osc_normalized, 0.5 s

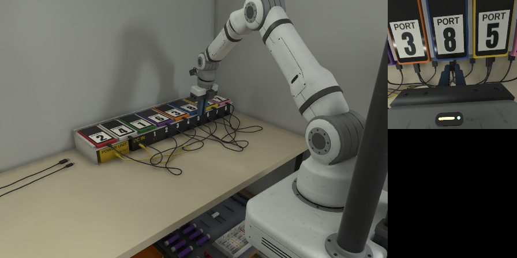R 701 -140 80, 17 0 -99, 3 -100 0, 11. Base. Camera -250 708 600, 69 -58 -43, -65 -76 0

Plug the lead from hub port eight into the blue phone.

[0.004, 0.000, 0.000, 0.000, 0.000, 0.000, 1.00, 0.000, 0.000, 0.000]
